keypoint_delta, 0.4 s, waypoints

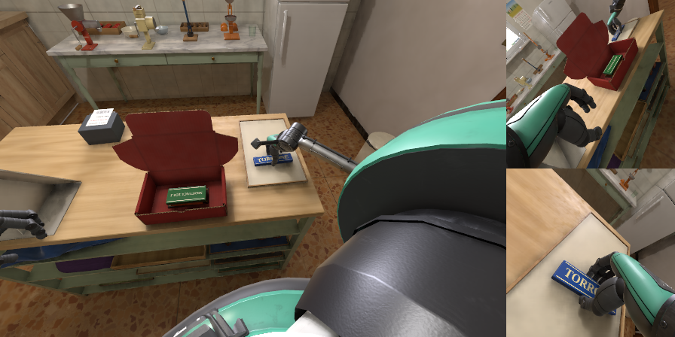R 85 546 512, 0 100 1, -19 -1 98, 35, tips 16 21 124, 21 71 125, 4 71 126, -13 71 121, -28 68 109. L -437 394 128, 6 99 12, -45 13 -88, 36, tips 15 -22 124, 24 -72 126, 6 -72 125, -10 -40 66, -21 -39 60. Base. Head -35 48. Camera 1390, 2 77 64, 100 -2 0

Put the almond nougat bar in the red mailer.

R500444501496501512502501483t500515497i500495499m500495499r500498500l500500500 L500500500498500496502499504t500500500i500499500m500500500r500500500l500500500 B500500500
